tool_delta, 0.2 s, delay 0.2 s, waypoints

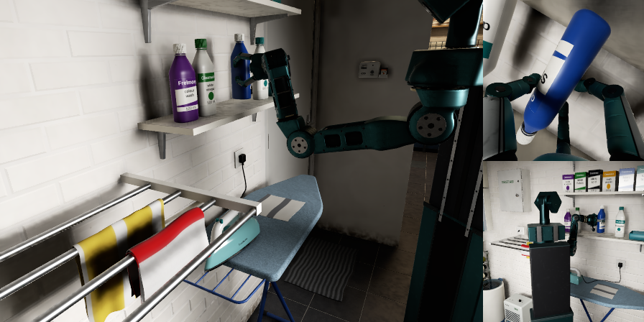R -8 55 1193, -70 16 70, -71 0 -70, 51, tips 0 -48 152, 23 13 150, -23 13 150. Camera 1533, -1 33 95, 100 4 0

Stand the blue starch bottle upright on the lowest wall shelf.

R517500501500500500484t500528494i497486496m501488497
